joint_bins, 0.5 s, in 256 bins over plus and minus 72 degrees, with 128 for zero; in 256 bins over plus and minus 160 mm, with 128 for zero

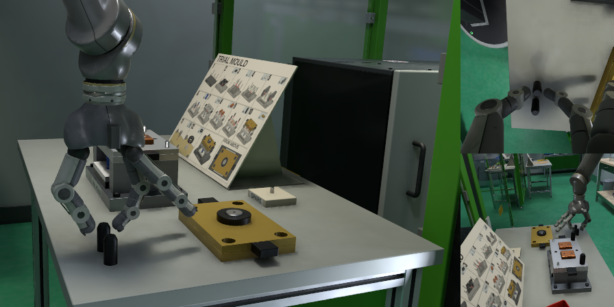R joints 60 42 3 110 -13 33 -54, 333 -429 51, 0 0 -100, 99 -14 0, 25, tips 0 -25 176, 30 125 157, 0 23 178, -30 125 157. Torso joints 809. Camera 41 -1190 340, 55 81 -22, 83 -55 5

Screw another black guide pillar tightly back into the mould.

128 130 128 128 128 126 129 32 128 131 128 128 128 128 128 124 128 128 128 128 128
